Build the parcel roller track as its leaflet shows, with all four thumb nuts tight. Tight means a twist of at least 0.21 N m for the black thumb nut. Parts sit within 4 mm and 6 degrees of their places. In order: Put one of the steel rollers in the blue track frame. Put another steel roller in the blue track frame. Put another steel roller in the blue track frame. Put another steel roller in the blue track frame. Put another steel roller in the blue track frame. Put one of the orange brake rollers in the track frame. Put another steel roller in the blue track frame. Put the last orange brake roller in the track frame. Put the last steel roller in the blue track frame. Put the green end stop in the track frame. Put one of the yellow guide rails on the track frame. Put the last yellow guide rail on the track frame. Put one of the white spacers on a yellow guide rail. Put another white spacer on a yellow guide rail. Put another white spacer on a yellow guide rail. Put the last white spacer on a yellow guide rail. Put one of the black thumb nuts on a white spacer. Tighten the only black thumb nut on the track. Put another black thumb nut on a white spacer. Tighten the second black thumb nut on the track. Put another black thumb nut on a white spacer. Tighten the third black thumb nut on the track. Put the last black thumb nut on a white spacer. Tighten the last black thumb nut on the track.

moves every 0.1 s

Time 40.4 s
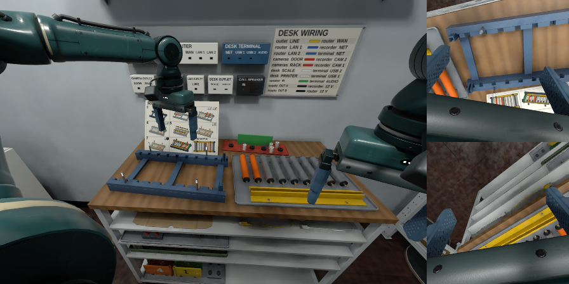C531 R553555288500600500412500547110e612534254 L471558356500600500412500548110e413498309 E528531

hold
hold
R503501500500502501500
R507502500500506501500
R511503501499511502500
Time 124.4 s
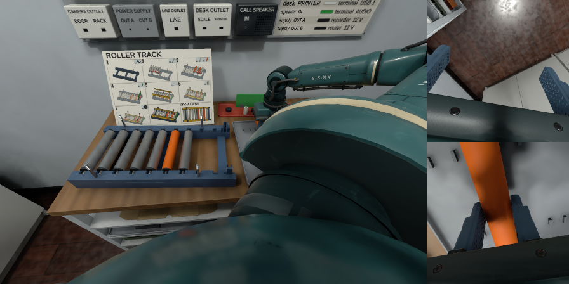C546 R548603366501600500600499508031e598522315 L367552230500600500435500424110e401493164 E450545

R488452496
R477455491500501500500
R463467486
R451482482500501500500
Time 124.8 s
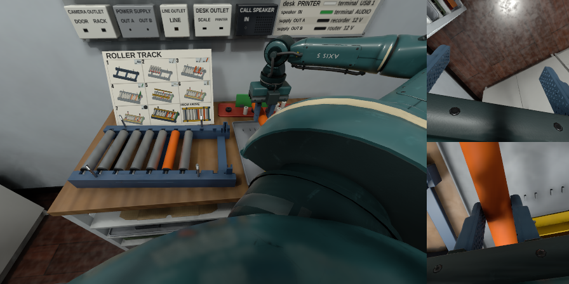C546 R541585363501600500600499507031e597523316 L367552230500600500435500424110e401493164 E450545

R446493480500502500500
R445499479500502501500
R445500479499502501500
R445501479
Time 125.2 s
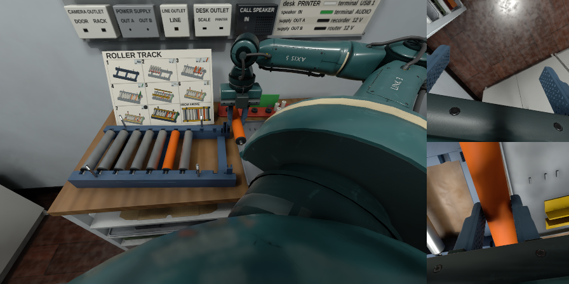C546 R515583353501600500600499504031e586531332 L367552230500600500435500424110e401493164 E450545

R444501479500502500500
R446502480500502500500
R455509483497502501500e456524524
R468516487494501501500
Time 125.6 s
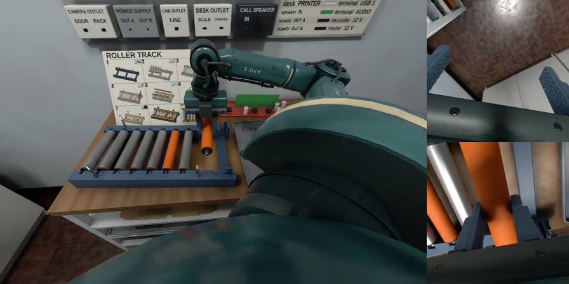C546 R494584345501600499600499502031e566546347 L367552230500600500435500424110e401493164 E450545

R483518493493500500500
R495516498494500500500
R500509500
R501502500499500501500
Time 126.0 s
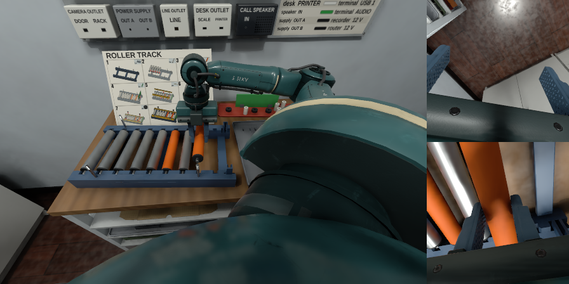C546 R488592343500600490600500501031e562549348 L367552230500600500435500424110e401493164 E450545

hold
hold
R500506499
R500513499
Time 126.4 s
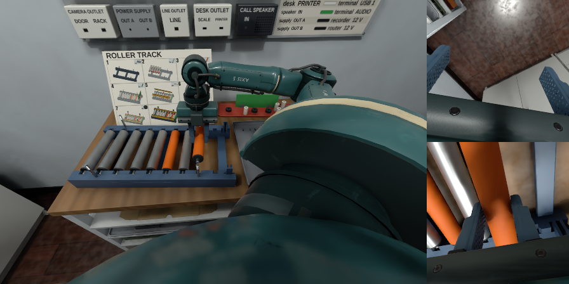C546 R488592343500599490600500501031e562549348 L367552230500600500435500424110e401493164 E450545

R500517499
R500517501
R500513503
R500509504
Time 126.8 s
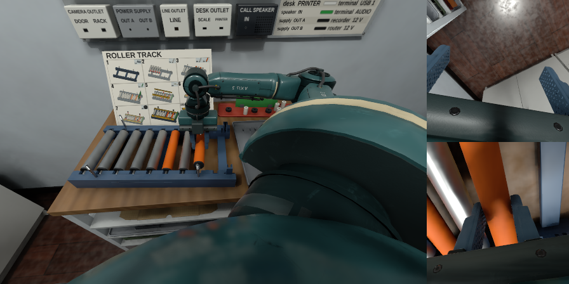C546 R488600343500599490600500501031e563550347 L367552230500600500435500424110e401493164 E450545

R500508503502501500500
R500508501504500500500
R500508500506500500500
R500508499507500500500
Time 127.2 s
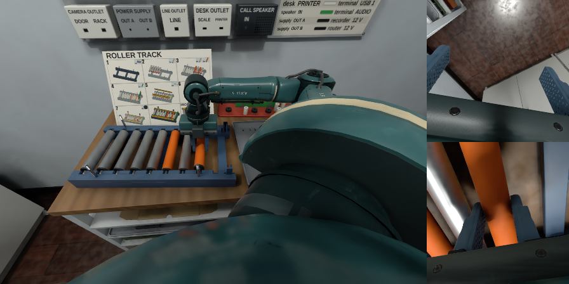C546 R488604344500600496600500501031e563551347 L367552230500600500435500424110e401493164 E450545

hold
hold
R500500500
hold
R500501500500500500514
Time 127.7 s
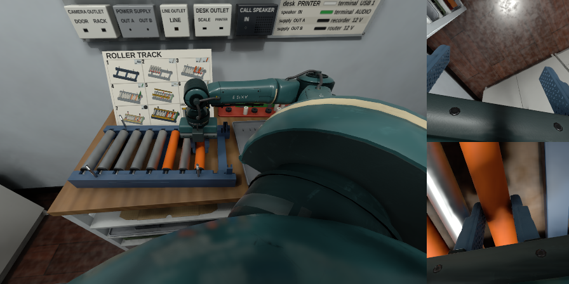C546 R488605344500600500600500501031e563551347 L367552230500600500435500424110e401493164 E450545

R500501499500500500512
hold
R500500500
R500498500
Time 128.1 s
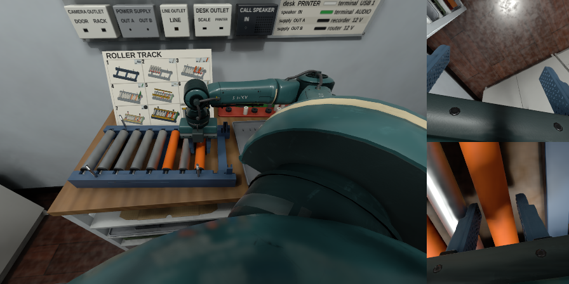C546 R488605343500600500600500501043e563551347 L367552230500600500435500424110e401493164 E450545

R500491500
R501482500
R508470502
R518464504
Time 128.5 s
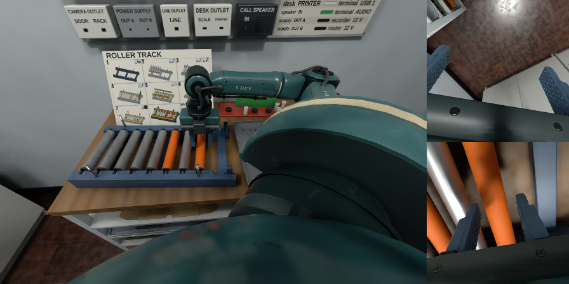C546 R491595344500600500600500501043e564549347 L367552230500600500435500424110e401493164 E450545

R536474507
R552487510500499499500
R560495511
R561498511500499500500
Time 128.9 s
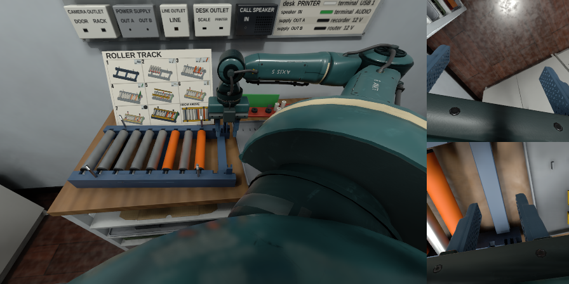C546 R513590348500600500600500502043e583534335 L367552230500600500435500424110e401493164 E450545

R561500512500499500500e541462449
R561500512500499500500
R561500512
R561500512500499500500
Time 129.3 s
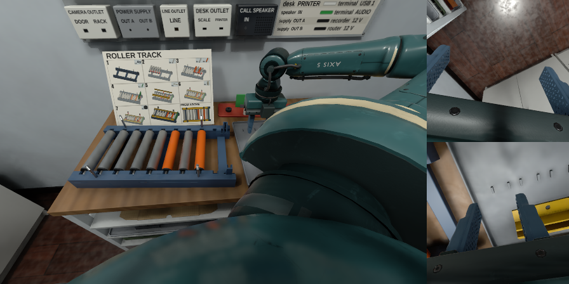C546 R536590353500600500600500503043e598519313 L367552230500600500435500424110e401493164 E450545

R561499513e514487460
R561499513500499499500e511494467
R560500513500499499500e508497473
R560501512e506498478
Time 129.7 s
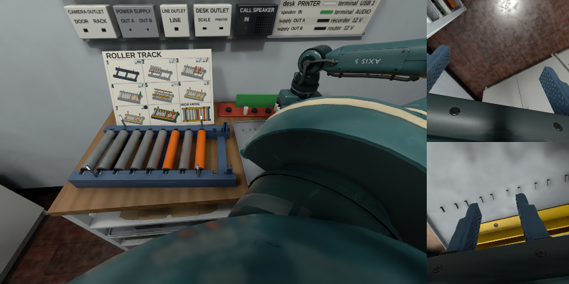C546 R567590359500600500600500504043e603515298 L367552230500600500435500424110e401493164 E450545

R560500512500499499500e505501483
R560500512
R560500512500499500500
R561499512500499500500
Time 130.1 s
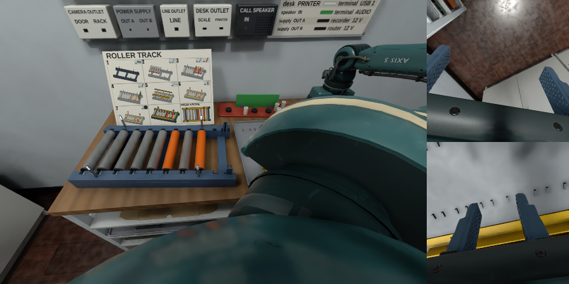C546 R593590364499600500600501505043e605517292 L367552230500600500435500424110e401493164 E450545

R561499512500499499500
R560500512500499499500e501511508
R560501513501498499500e501515513
R559501512e499515519
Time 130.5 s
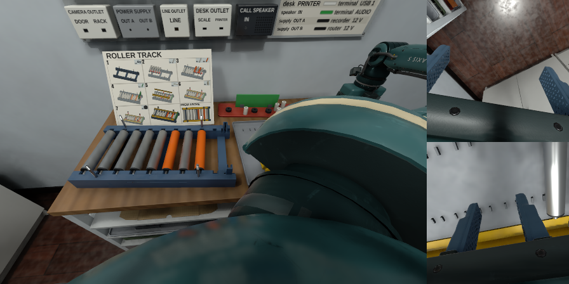C546 R620590369500600500600500507043e605521296 L367552230500600500435500424110e401493164 E450545

R553501511e497515523
R546501510
R533500508500499499500
R521500505
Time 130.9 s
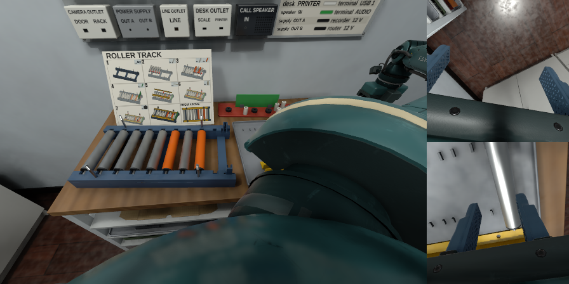C546 R638590373500600500600500508043e603527305 L367552230500600500435500424110e401493164 E450545

R510500503
hold
hold
hold
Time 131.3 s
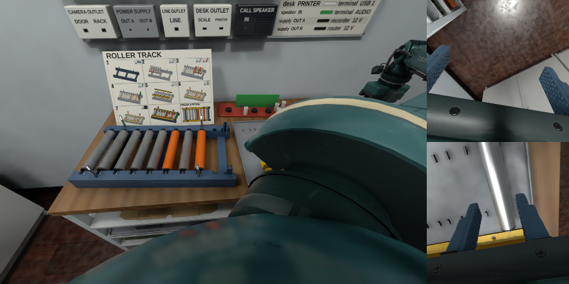C546 R640590373500600500600500508043e603528308 L367552230500600500435500424110e401493164 E450545

R500507501
R500516501
R500524500
R501529500
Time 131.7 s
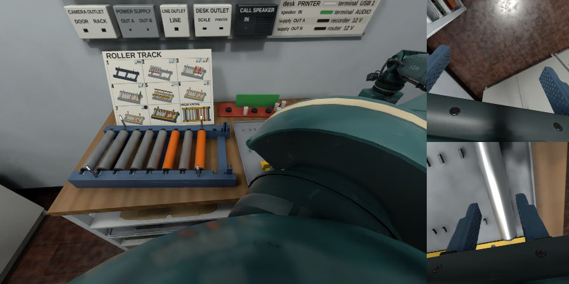C546 R640598373500600500600500508043e603531308 L367552230500600500435500424110e401493164 E450545

R500529500
R500525500
R500520500
R500516501
